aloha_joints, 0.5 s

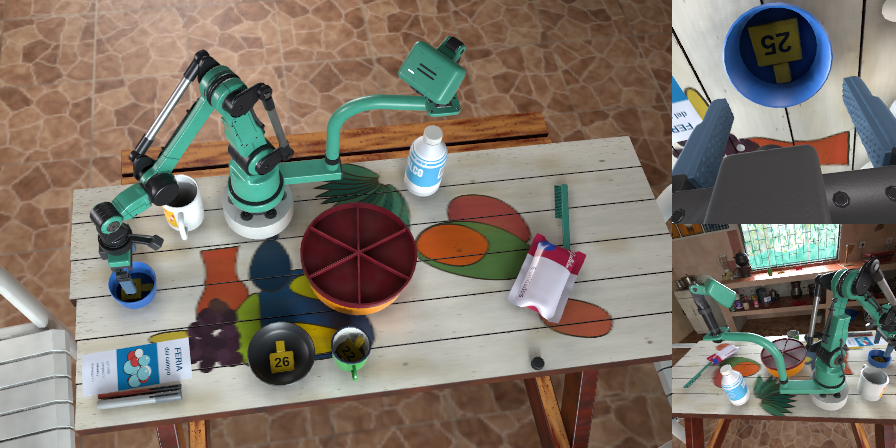R joints 58 11 132 0 90 32, 151 -244 88, 0 0 -100, -100 0 0, 76. Camera 801 11 1300, -50 10 -86, 14 99 3
[1.018, 0.192, 2.298, 0.001, 1.572, 0.551, 1.00]

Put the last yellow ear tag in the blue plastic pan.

[1.018, -0.017, 2.094, 0.001, 1.572, 0.551, 1.00]
